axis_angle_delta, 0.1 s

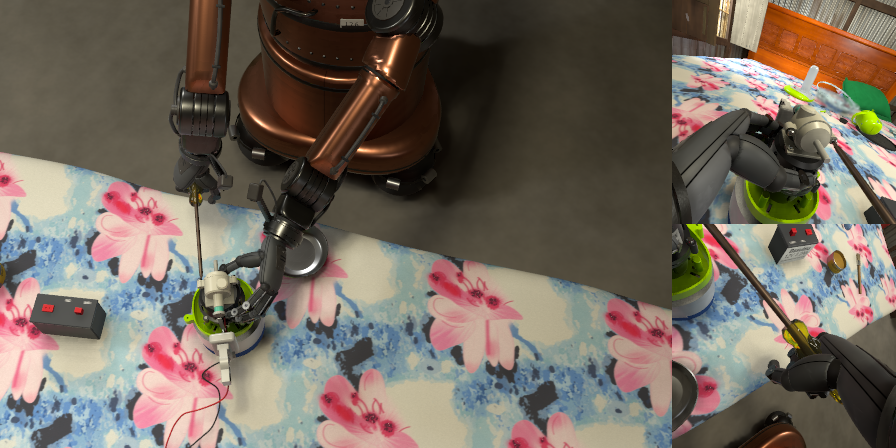R 601 -83 124, -17 40 -90, 33 -84 -43, 0, tips 26 44 97, 17 33 55, 5 33 55, -8 28 50. L 774 -4 139, 56 -75 -34, -80 -59 0, 56, tips 14 -4 105, 17 -73 106, 3 -73 106, -10 -76 102. Camera 1172 264 1273, -44 -11 -89, -25 97 1

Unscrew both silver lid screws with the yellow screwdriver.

right position: 0.1 -0.1 0.1; rotation: -0.53 0.69 0.50 1.1; thumb: 0.0 0.1 0.0; index: 0.0 0.2 -0.6; middle: 0.0 0.2 -0.6; ring: 0.0 0.4 -0.2
left position: -0.2 -0.1 -0.1; rotation: -0.01 0.25 -0.97 0.4; gripper: 4.1; thumb: -0.2 -3.2 -0.5; index: 0.0 2.2 -0.3; middle: 0.0 1.2 -0.2; ring: 0.0 0.5 0.0
